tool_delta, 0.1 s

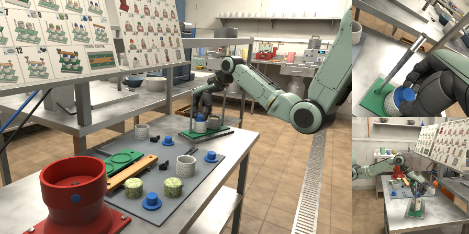R 123 340 1066, -3 100 -2, -60 0 80, 26, tips 20 33 149, 31 78 150, 8 78 150, -13 51 68. Base. Camera 442, 1 31 95, 100 -4 0

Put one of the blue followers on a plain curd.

R500497478500500500504t500499500i500502500m500502500r500499502
